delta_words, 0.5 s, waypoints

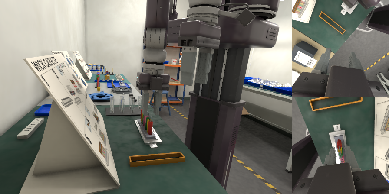R 27 180 540, 0 100 0, -97 0 -26, 28. L 120 52 414, 0 100 0, 76 0 65, 50. Base. Camera 284, 2 24 97, 100 -6 0

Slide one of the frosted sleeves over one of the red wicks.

R left 119 up 20 away 107 ccw 32 L left 1 tipaway 0 B500500500
